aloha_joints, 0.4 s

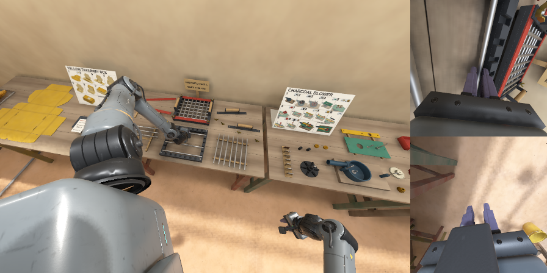R joints 58 10 -79 42 -68 -24 114, 554 -129 875, 0 0 -100, 0 -100 0, 24. L joints 0 77 -68 96 8 -51 42, 262 601 846, 33 55 -77, 41 65 64, 13. Torso joints 593. Base. Head 68 60. Camera 185 62 1709, 19 46 -87, 93 -37 0
[-0.007, 1.339, -1.190, 1.675, 0.132, -0.889, 0.733, 0.14, 1.016, 0.178, -1.374, 0.731, -1.195, -0.419, 1.989, 0.25, 0.593, 0.000, 0.000, 0.000, 1.187, 1.048]

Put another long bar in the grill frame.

[-0.021, 1.384, -1.190, 1.754, 0.139, -0.928, 0.743, 0.14, 1.016, 0.177, -1.374, 0.731, -1.195, -0.419, 1.988, 0.25, 0.593, 0.000, 0.000, 0.000, 1.187, 1.048]
